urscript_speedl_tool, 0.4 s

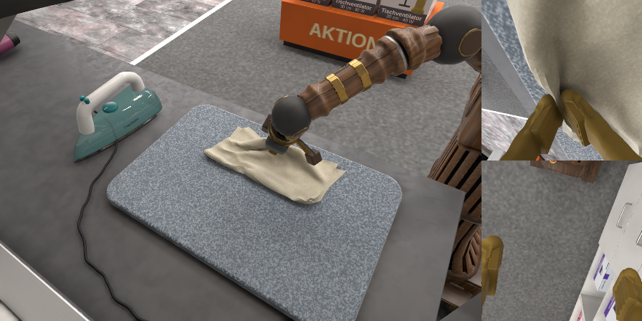R 478 380 898, 0 100 0, -54 1 -84, 100. L 73 559 551, -2 85 53, -50 44 -74, 2. Camera 1532, -2 75 66, 100 3 0

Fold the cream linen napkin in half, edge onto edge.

speedl(in_tool([0.000, 0.000, 0.000, 0.00, 0.00, 0.00]), a=5) # right
rq_move(0) # right
speedl(in_tool([0.008, 0.008, 0.028, -0.56, 0.00, 0.19]), a=5) # left
rq_move(255) # left
